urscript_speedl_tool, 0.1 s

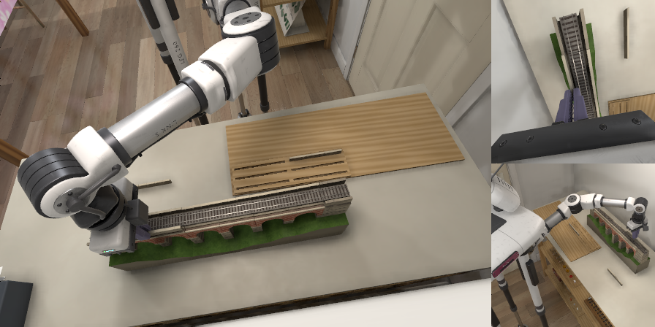R -254 490 132, 0 100 -1, -14 1 99, 4. Base. Camera 670, -10 87 48, 99 12 0

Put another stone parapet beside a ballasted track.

speedl(in_tool([0.000, 0.001, 0.014, 0.00, 0.00, 0.00]), a=5)
rq_move(245)
set_base([0.000, 0.000, 0.00])
